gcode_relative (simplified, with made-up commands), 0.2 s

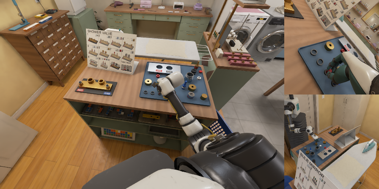R 487 -371 42, -1 0 -100, 99 -17 -1, 4, tips 16 35 124, 24 54 125, 6 54 125, -9 41 57, -21 40 52. Base. Head -25 50. Camera 65 -37 643, 57 -27 -77, -42 -91 0

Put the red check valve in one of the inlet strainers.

G91 G1 X0.1 Y0.3 Z19.3 A0.0 B0.0 C0.0 S0.0
M100 (ring) -0.9 0.7 -0.5
